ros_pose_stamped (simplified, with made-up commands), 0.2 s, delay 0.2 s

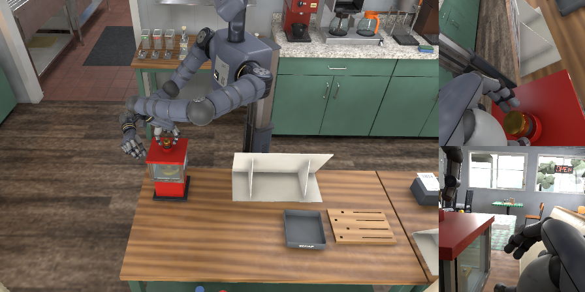R 546 55 983, -23 75 -62, 57 62 53, 41, tips 15 19 124, 24 75 125, 6 75 125, -10 40 66, -21 39 60. L 443 131 1077, 0 1 -100, 97 -23 0, 42, tips 15 -18 124, 24 -75 125, 7 -75 125, -10 -41 66, -21 -39 59. Base. Camera 759 1207 2000, -35 -67 -65, -89 46 1
right_pose: {position: {x: 0.5458, y: 0.0546, z: 0.9825}, orientation: {x: -0.232, y: -0.870, z: -0.368, w: 0.231}}
right_gripper: {position: 0.0409}
right_thumb: {thumb_x: 0.0152, thumb_y: 0.0189, thumb_z: 0.1245}
right_index: {index_x: 0.0240, index_y: 0.0748, index_z: 0.1253}
right_middle: {middle_x: 0.0061, middle_y: 0.0748, middle_z: 0.1253}
right_ring: {ring_x: -0.0096, ring_y: 0.0400, ring_z: 0.0659}
right_little: {little_x: -0.0213, little_y: 0.0387, little_z: 0.0598}
left_pose: {position: {x: 0.4434, y: 0.1307, z: 1.0773}, orientation: {x: -0.785, y: -0.620, z: -0.003, w: 0.002}}
left_gripper: {position: 0.0418}
left_thumb: {thumb_x: 0.0154, thumb_y: -0.0183, thumb_z: 0.1243}
left_index: {index_x: 0.0236, index_y: -0.0751, index_z: 0.1250}
left_middle: {middle_x: 0.0066, middle_y: -0.0750, middle_z: 0.1250}
left_ring: {ring_x: -0.0103, ring_y: -0.0410, ring_z: 0.0655}
left_little: {little_x: -0.0215, little_y: -0.0389, little_z: 0.0591}
base: {forward: 0.0000, left: 0.0000, turn_left: 0.000}

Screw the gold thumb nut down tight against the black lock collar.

right_pose: {position: {x: 0.5455, y: 0.0547, z: 0.9826}, orientation: {x: -0.232, y: -0.871, z: -0.368, w: 0.231}}
right_gripper: {position: 0.0410}
right_thumb: {thumb_x: 0.0152, thumb_y: 0.0185, thumb_z: 0.1244}
right_index: {index_x: 0.0240, index_y: 0.0753, index_z: 0.1253}
right_middle: {middle_x: 0.0061, middle_y: 0.0753, middle_z: 0.1253}
right_ring: {ring_x: -0.0096, ring_y: 0.0399, ring_z: 0.0658}
right_little: {little_x: -0.0213, little_y: 0.0386, little_z: 0.0598}
left_pose: {position: {x: 0.4428, y: 0.1311, z: 1.0778}, orientation: {x: -0.595, y: -0.804, z: -0.001, w: 0.000}}
left_gripper: {position: 0.0421}
left_thumb: {thumb_x: 0.0153, thumb_y: -0.0184, thumb_z: 0.1243}
left_index: {index_x: 0.0235, index_y: -0.0752, index_z: 0.1250}
left_middle: {middle_x: 0.0066, middle_y: -0.0751, middle_z: 0.1250}
left_ring: {ring_x: -0.0103, ring_y: -0.0401, ring_z: 0.0657}
left_little: {little_x: -0.0214, little_y: -0.0390, little_z: 0.0596}
base: {forward: 0.0001, left: 0.0000, turn_left: 0.000}
